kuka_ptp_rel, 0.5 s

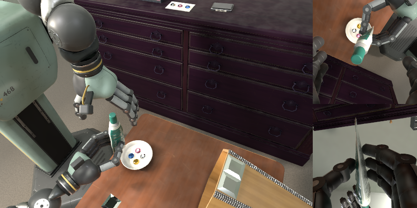R joints 65 63 -103 124 15 17 -24, 449 -7 164, 24 97 1, -97 23 10, 11, tips 0 -22 144, 23 5 144, 0 7 146, -23 8 146. L joints 152 4 -128 103 -43 52 -144, 461 -1 293, 1 0 -100, -90 -43 -1, 116, tips 0 68 145, 23 -66 147, 0 -66 147, -23 -67 147. Torso joints 498. Camera 757 -224 698, -37 56 -75, 88 47 -8

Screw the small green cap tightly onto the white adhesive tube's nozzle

R: PTP_REL {A1 -1.17, A2 0.11, A3 1.59, A4 -0.19, A5 -1.12, A6 0.34, A7 28.70}
R: GRIP(0.0)
R: SET_thumb({thumb_x 0.0, thumb_y 1.1, thumb_z -0.2})
L: PTP_REL {A1 -2.45, A2 -0.56, A3 0.91, A4 -3.68, A5 -3.54, A6 0.93, A7 10.47}
L: GRIP(83.9)
L: SET_thumb({thumb_x 0.0, thumb_y -10.3, thumb_z 0.5})
L: SET_index({index_x 0.0, index_y 17.2, index_z 0.1})
L: SET_middle({middle_x 0.0, middle_y 17.7, middle_z 0.1})
L: SET_ring({ring_x 0.0, ring_y 17.1, ring_z 0.2})
SET_torso({t1 0.8})
